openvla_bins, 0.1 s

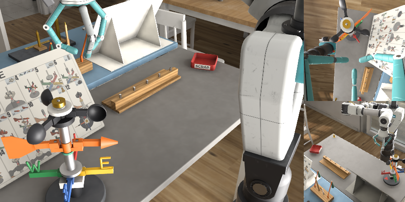R -160 -98 813, 1 83 56, -43 -50 75, 33, tips 0 -25 169, 19 11 170, -19 11 169. Base. Camera 1462, 0 -83 -55

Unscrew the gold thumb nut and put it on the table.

121 138 115 128 138 134 36 128 127 128 131 129 128 125 129 128 128 128 128
